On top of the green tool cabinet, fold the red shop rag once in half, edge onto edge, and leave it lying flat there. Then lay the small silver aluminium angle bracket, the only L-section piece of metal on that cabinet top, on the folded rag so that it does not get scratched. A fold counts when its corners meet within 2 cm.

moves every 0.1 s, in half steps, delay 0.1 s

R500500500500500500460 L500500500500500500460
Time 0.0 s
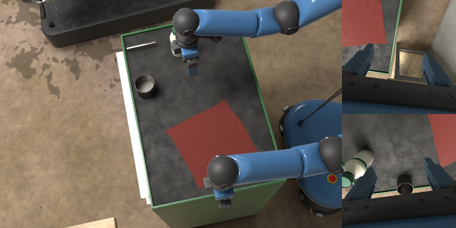C569 R482812416500600500519500402094e557777431 L503810310500600500519500402094e577776325

R506508495500488500460 L504510508499508502460
R515520486500470500460 L509524522498520503460
R524532478499456502500 L516538532499530504460
R529538472499448502460 L521542539499536504460
R533542470500444500460 L526542542496538505468
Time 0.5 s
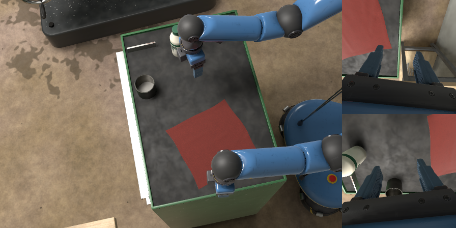C569 R486818411499600499548500413055e561783429 L506817316497600499498499400046e582784329

R534542468500442500500 L529538545496538505500
R536540469500442500500 L533536545499540502500
R537538468499442502500 L536536545499540502500
R536538469499442502500 L539534545499538502500
R536538469500442500500 L540532543498538499500
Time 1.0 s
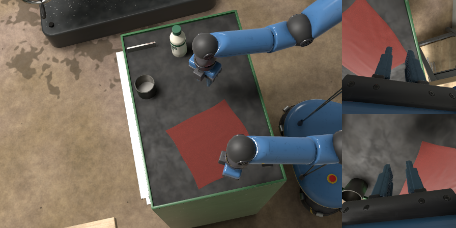C569 R496830403499600499588500452029e571792426 L514828329493600499462496408028e594796335

R536536469500442500500 L540532543500540497500
R535536471502442501500 L541534541500540497500
R532536474502444501500 L544534541500538497500
R530534477501444498500 L544534538500538497500
R526532479501442498500 L541538536498538496500
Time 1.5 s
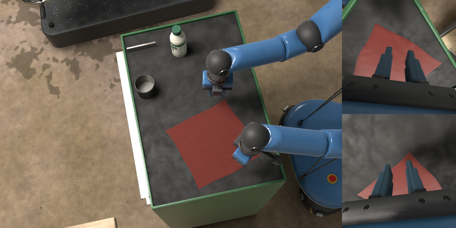C569 R506840395500600500600500506029e578797425 L526837340495600500430497429028e605803340

R522530481500442500500 L539540535499538494500
R518526486500450500500 L534538528499536494500
R513522490500458500500 L526534522501528496500
R506514495500474500500 L516522512501518496500
R503504500500490500500 L506508505
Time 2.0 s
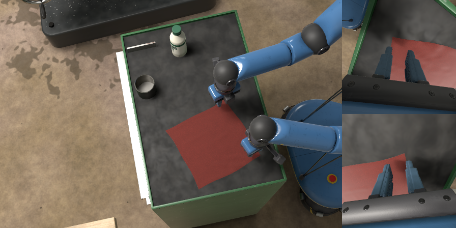C569 R510847392500600500588500547029e582799424 L534846347500600500412500452028e611807342

hold
hold
R500502500 L501502498
R499516502 L502514494
R498528503 L501528488
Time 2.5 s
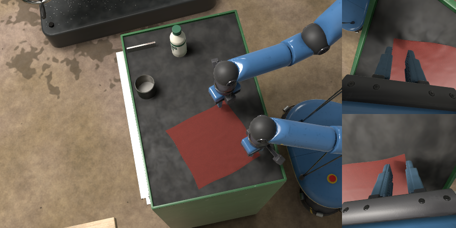C569 R510848392500600500588500548029e582800424 L534848347500600500412500452028e612807342

R498530503 L500530490
R497528500 L501526496
R499516502 L501516498
hold
hold
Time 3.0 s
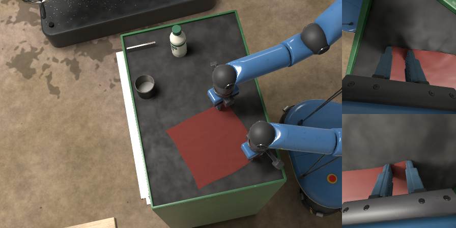C569 R509854393500600500588500548029e582800424 L534854346500600500412500452028e613808341

hold
hold
R501500498
R503502500498502499500
R503504500 L500502503499502502500
R500504500
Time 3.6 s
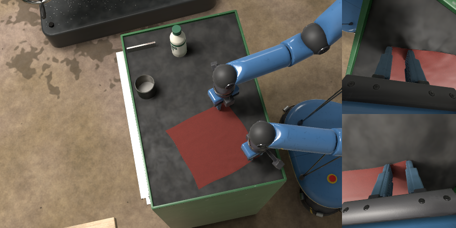C569 R509854392500600499588500547029e582800425 L534854346500600500412500452028e613808342

R500504500500500500497 L500502500
R498504499
R498504499500500500490 L497502498500500500490
R496504499500500500490 L495502496500500500490
R494504498501500498490 L492502497500500500490
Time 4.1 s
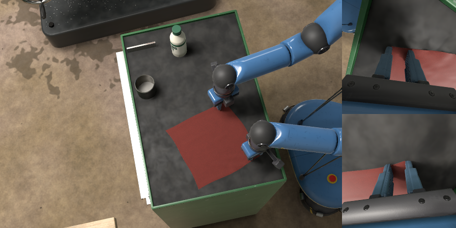C569 R509854392500600499588500547019e582799424 L534854346499600500412499453028e613807342

R492506497501500498491 L492502497
R491506496500500500495 L491502496
R491506496500500500495 L491502496500500500491
R492506497500500500495 L491502496500500500491
R494506498 L492502497500500500491
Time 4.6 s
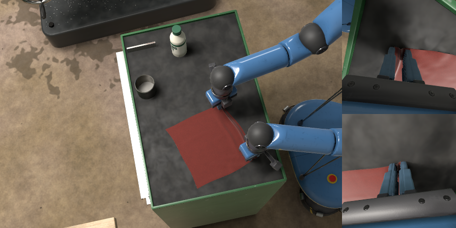C569 R507854391501600500588500547008e580798423 L532854345499600500412499453018e611807341

R496506499
L498504499500500500493
hold
L498502499501500498495
hold
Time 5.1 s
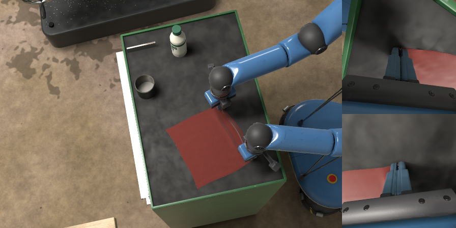C569 R507854391500600500588500547003e579797423 L531854344499600500412499453002e611806341

L500504500500500500500
hold
hold
R496486499497500508500 L497484498495498506500
R492466497492500517500 L492464497492498514500
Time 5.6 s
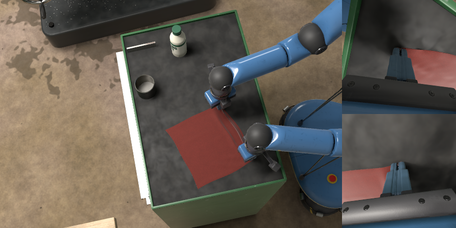C569 R507854391500600499588500547003e580798424 L531854344499600500412499453002e612807341

R485446494489500524500 L485446494489500522500
R477434487487500528500 L477434487485500526500
R463434479487500528500 L465434481484500528500
R451444475487500528500 L453444477485500526500
R442458471487500523500 L443458472487500523500
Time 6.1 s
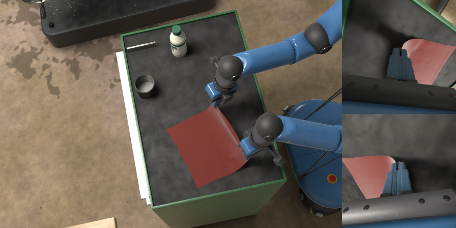C569 R500839387476596488585527545003e584801425 L525838341477596487415473454002e613807342

R443472472490500520500 L443472472490500520500
R466486482493500512500 L465486483493500512500
R490496493 L489496494
hold
R503498502
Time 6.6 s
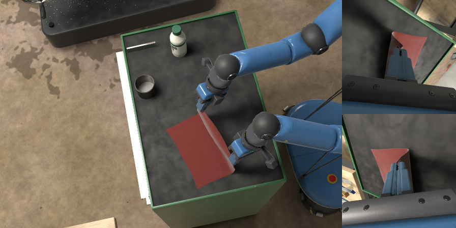C569 R490834382465592481581539543003e582799424 L515833336466592481419461457002e610806342

hold
hold
hold
hold
hold
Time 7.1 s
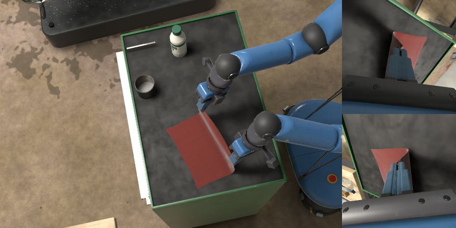C569 R490834382465592481581540543003e582799424 L515833336466592481419461457002e611806342

hold
R477496487497500508500 L472498487498502509500
R451498475495500514500 L445502473496502515500
R440512470495502514500 L436514469495502514500
R442528471494502511500 L439528471494502511500
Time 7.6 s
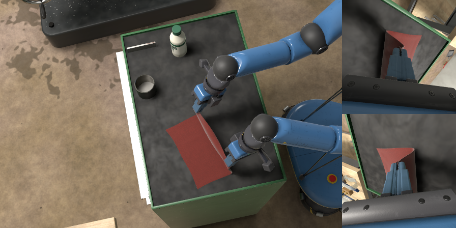C569 R483834379460589479579546542003e578796422 L508834332460589479421455458002e607804341

R451538475 L449538474497502508500
R462544481498500503500 L460546480
R474546488 L474546488
R485544494 L486544492499500502500
R492538497 L494538495
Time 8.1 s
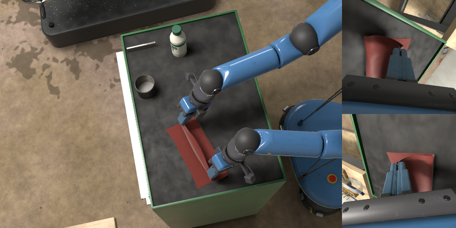C569 R472845373456587477577549540003e571789419 L496846327456587478423451460002e602802339

R497530498500500503513 L497530498499500502514
R500518500 L498516499
R500504500500500500500 L500504500
L502500501
hold
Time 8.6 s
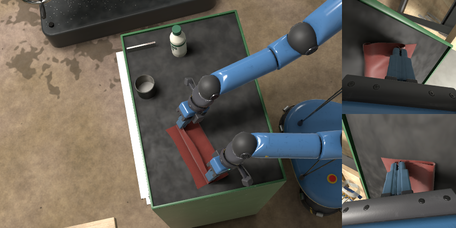C569 R471851373456587477577550540009e570788418 L495851326455587477423450460014e602801339

hold
R498498499500500500524 L498496499500500500524
R488490493499500502500 L488488493
R477480487498500503500 L477482487499500504500
R472484487498500506500 L472486487498500506500
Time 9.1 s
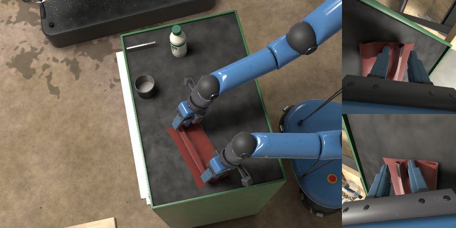C569 R470849372455586477576551540040e567785417 L494849325455586477423449460040e600800339

R472494487497500508500 L472494487497500508500
R475498486496500509500 L474496488496500509500
R478492489496500509500 L478494489497500508500
R489476494 L489476494496500505500
R502460501 L502460501499500502500
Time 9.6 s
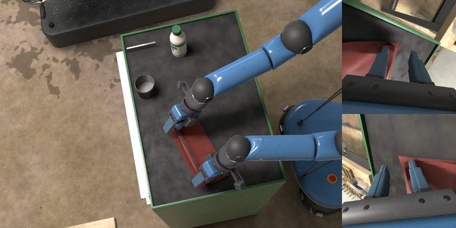C569 R463846368449582474573557538040e564780416 L487846321449582474427443462040e597798338

R516444509502500497500 L516444509502500497500
R525436514502500494500 L526436512502500494500
R518458509501500496500 L518458509501500496500
R508488503 L505486504
R498500499501500498500
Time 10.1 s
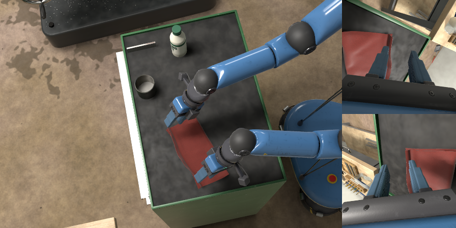C569 R467834370451584475574555539040e568786418 L491834323451584475426445461040e598799339

L498502499
hold
hold
R504508501e502512501 L502508501e500510500
R504524501e502530501 L502524501e500528500
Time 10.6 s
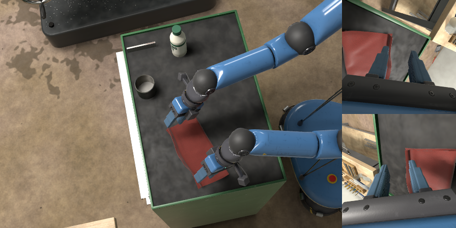C569 R466836370452584475574554539040e568786417 L490836323451584475426445461040e598799339

R502538501e500542500 L502538501e500540500
R497540500e500542500 L500542500e500542500
R497534500e500534500 L498534499e500534500
R500518500e500520500 L498518499e498520499
hold
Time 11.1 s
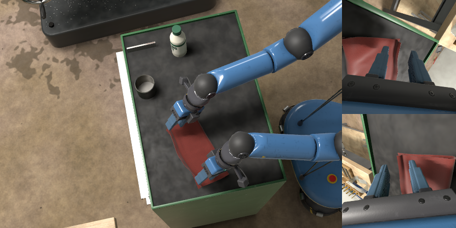C569 R466845370452584475574554539040e568796417 L490845323452584475426446461040e598809339

R503498500
hold
hold
R498502499499500502460 L497502500502500497460
R497504498498500503500 L494504498504500495500
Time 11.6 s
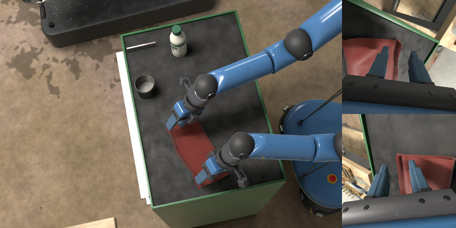C569 R466845370452584475574554539040e568796417 L490845323452584475425446461040e597808339

R495506496498502503500 L491506498502500494500
R495508496499502504500 L491510498502500494500
R489518492499500504500 L486518495
R481528488 L480528490501500498500
R478526489 L478528489
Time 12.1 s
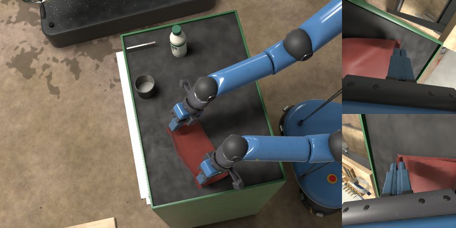C569 R464848368449582474573557537000e566793416 L487849322456587477423450460000e592804338

R480524490 L480522490
R486516495 L488516493
R494504498 L495506496
hold
R502496501 L502498501
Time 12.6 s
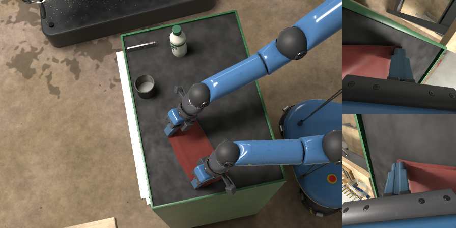C569 R460853366449582474573558538000e561786414 L483853320456587477423450460000e589802337

R502480501 L502480501
R503458502 L503456502
R511438506 L511438506
R518434509 L518434509
R515456506 L515458506
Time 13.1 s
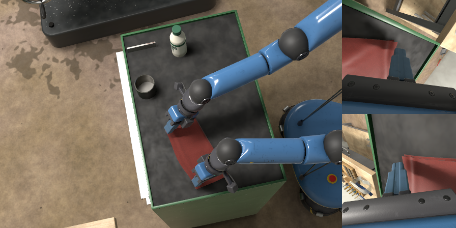C569 R462842367449582474573558538000e565792416 L485843321456587478423450460000e591803337

L506486502
hold
hold
hold
hold
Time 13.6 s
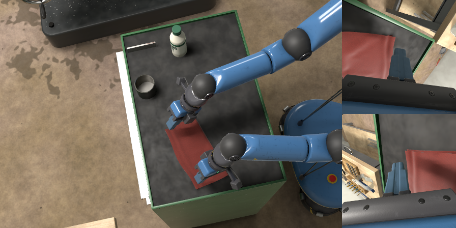C569 R463839368449582474573557538000e566793416 L486839322456587478423450460000e591803337

R495488529489516494526 L503472500506492509540
R488480562478532489500 L506446499514484521500
R484476581474540485500 L507430500521480526500
R481474588472544484500 L507424500522478527500
R481472591470546483500 L507422500524478528500
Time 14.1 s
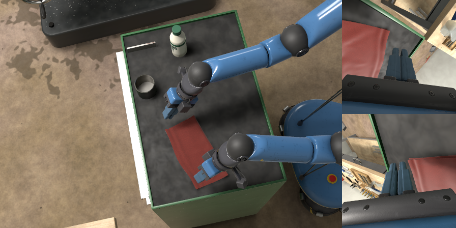C569 R459834384450582473585553504026e564794424 L487825321443580482440444443026e595807336

R481474591469548481500 L507426498527478528500
R480474590472548481500 L505434496523482523500
R480472590472546481500 L506450499517488518500
R478472591470546483500 L502472501510494510500
R480474593470548483500
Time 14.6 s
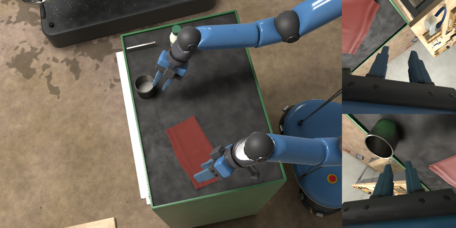C569 R454827407452583472584533457026e559791436 L489810321431571486460446426040e598809335

R480474593470548483500
R480474593472546481500 L500500500
R478474591473546482500
R480474590473548482500
R481476591472548481500
